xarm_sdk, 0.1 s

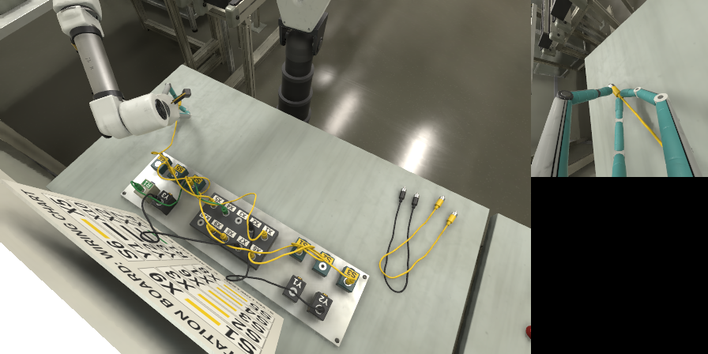R 376 -272 41, -60 -40 -70, 60 35 -72, 14, tips 0 -22 199, 8 3 200, -8 4 200. Base. Camera 772 260 688, -40 -22 -89, -45 89 -2
arm.set_servo_cartesian([375.8, -272.4, 41.3, -134.3, 1.7, 122.0])
arm.set_gripper_position(68)
arm.move_thumb(0.0, -21.7, 199.3)
arm.move_index(8.4, 3.4, 199.8)
arm.move_middle(-8.5, 4.1, 199.8)
base.move(0.0, 0.0, 0.0)

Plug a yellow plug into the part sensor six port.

arm.set_servo_cartesian([388.2, -272.2, 69.9, -144.4, 3.2, 118.0])
arm.set_gripper_position(2)
arm.move_thumb(0.0, -21.2, 199.3)
arm.move_index(2.0, 2.1, 197.6)
arm.move_middle(-2.2, 3.1, 197.7)
base.move(0.0, -0.2, 0.0)
